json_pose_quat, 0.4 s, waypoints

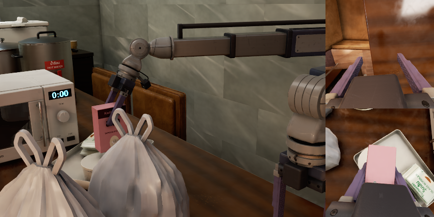R 829 -493 187, 51 -3 -86, -6 -100 0, 48. L 793 169 153, 0 0 -100, 0 -100 0, 80. Camera 1276 467 537, -54 -79 -29, -82 57 -2
{"right": {"position": [0.829, -0.493, 0.187], "rotation": [0.007, 0.963, -0.030, 0.266], "gripper": 0.048}, "left": {"position": [0.793, 0.169, 0.153], "rotation": [0.000, -1.000, 0.000, 0.001], "gripper": 0.080}}

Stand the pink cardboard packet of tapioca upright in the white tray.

{"right": {"position": [0.924, -0.582, 0.187], "rotation": [-0.023, 0.959, 0.093, 0.267], "gripper": 0.038}, "left": {"rotation": [0.000, -1.000, 0.000, 0.000]}}
